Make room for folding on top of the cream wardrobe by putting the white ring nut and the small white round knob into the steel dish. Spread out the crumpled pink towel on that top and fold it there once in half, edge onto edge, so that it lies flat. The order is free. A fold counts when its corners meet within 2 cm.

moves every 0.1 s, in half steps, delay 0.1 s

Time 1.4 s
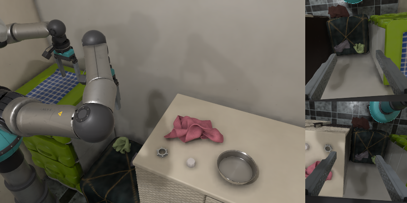C541 R454645414500600500411500545080e463599349 L401664483500600500410500544080e335613490

hold
R500502500 L500502500
R500510500e500510500 L500510500e500510500
R500522500e500522500 L500522500e500522500
R500532500e500532500 L500532500e500532500
R500538500e500540500 L500538500e500538500
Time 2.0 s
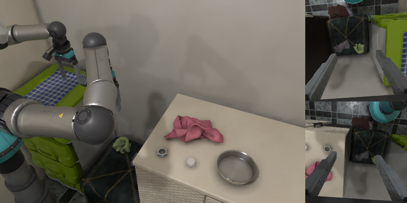C541 R454647414500600500411500545080e463601349 L401666483500600500410500544080e335615490

R500546500e502548499 L500546500e500544500
R500552500e503552501 L500552500e498548501
R500550500e502548499 L500550500e500546500
R500540500e500540500 L500540500e500542500
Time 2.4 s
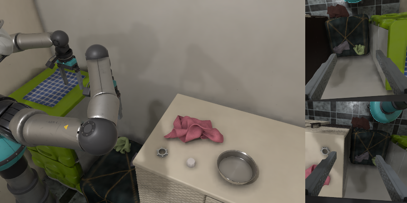C541 R454657414500600500411500545080e464612349 L401676483500600500410500544080e335625490

R500538500e500538500 L500538500e500540500
R500538500e500536500 L500538500e500538500
R500536500e500536500 L500536500e500536500
R500534500e500536500 L500536500e500536500
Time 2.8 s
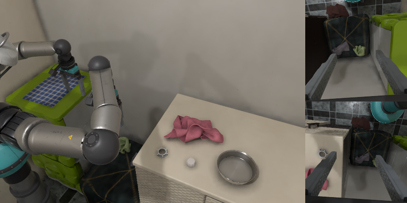C541 R454666414500600500411500545080e464620349 L401685483500600500410500544080e335634490

R500536500e500536500 L500536500e500536500
R500536500e499536498 L500536500e500536500
R500540500e500540500 L500538500e500538500
R500538500e500540500 L500538500e500540500
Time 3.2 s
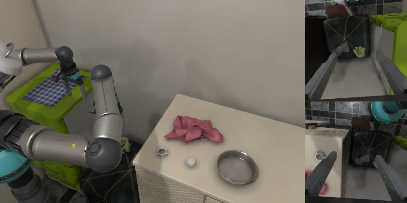C541 R454674414500600500411500545080e464628349 L401693483500600500410500544080e335642490

R500540500e500540500 L500540500e500540500
R500540500e499540498 L500540500e500540500
R500544500e499542498 L500544500e500542500
R500544500e500544500 L500544500e500544500
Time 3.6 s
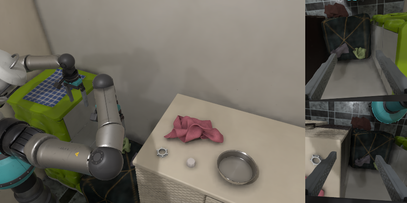C541 R454683414500600500411500545080e464637349 L401702483500600500410500544080e335650490

R500544500e500544500 L500544500e500544500
R500542500e500544500 L500542500e500544500
R500542500e500542500 L500542500e500542500
R500538500e499538498 L500538500e500540500
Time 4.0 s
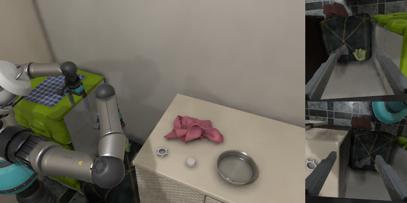C541 R454693414500600500411500545080e464647349 L401712483500600500410500544080e335660490

R500530500e497530499 L500530500e500536500
R500520500e497522499 L500520500e502526499
R500510500e498510501 L500510500
hold
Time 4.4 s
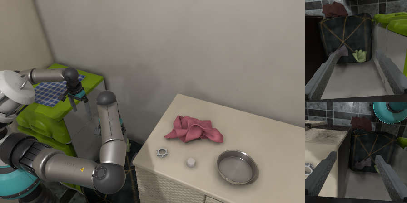C541 R454699414500600500411500545080e463654349 L401719483500600500410500544080e335668490

hold
hold
hold
R518502502504512494496e497502493
R540504504509526486500e493504483
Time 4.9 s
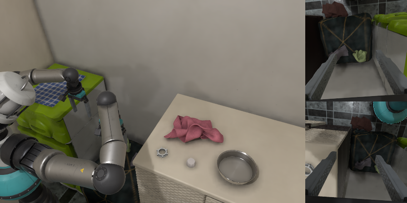C541 R454700414500600500411500545080e463654349 L401719483500600500410500544080e335668490

R562504504515540477500e491508478
R575506505519548471500e487504473
R582506507520552469500e485490478
R585506508519554467500
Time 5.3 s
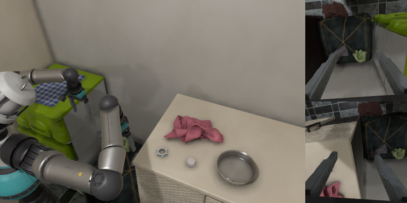C541 R466701415516598508427507568076e461655344 L401719483500600500410500544080e335668490

R585506508521554466500
R583508509522554468500
R580506507520554469500
R576506507519550471500
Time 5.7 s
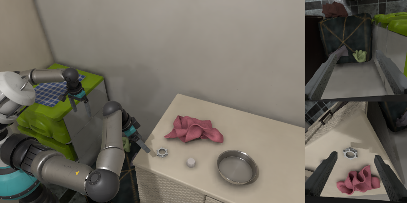C541 R484702417543590510462508592076e460653343 L401719483500600500410500544080e335668490

R562504506517540476500
R543504505511528483500
R522502502505514490500
hold
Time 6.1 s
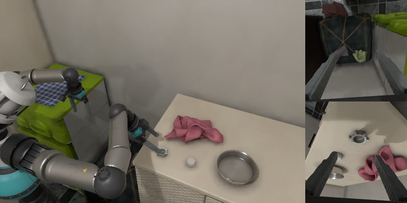C541 R498703418560580504493500600076e464658348 L401719483500600500410500544080e335668490

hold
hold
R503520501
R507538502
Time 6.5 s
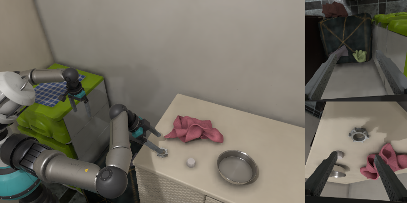C541 R499703418562579504494500600076e464659348 L401719483500600500410500544080e335668490

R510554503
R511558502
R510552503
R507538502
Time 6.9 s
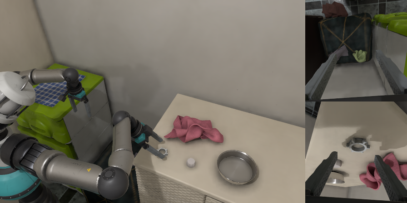C541 R501714418561579504494500600076e465661349 L401719483500600500410500544080e335668490

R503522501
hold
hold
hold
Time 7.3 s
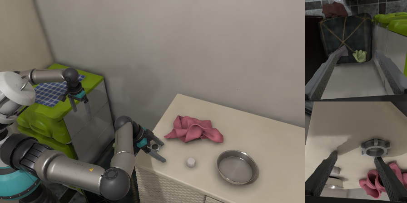C541 R502719419561579504494500600076e465663349 L401719483500600500410500544080e335668490

hold
R500482500
R498464501
R487452510e507536508
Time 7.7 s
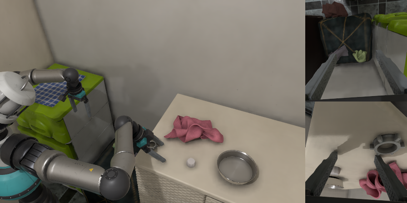C541 R501718419561579504494500600076e465663349 L401719483500600500410500544080e335668490

R474450515e516602530
R470464516e516618547
R470480516499502503500e512582553
R471484518e510530541
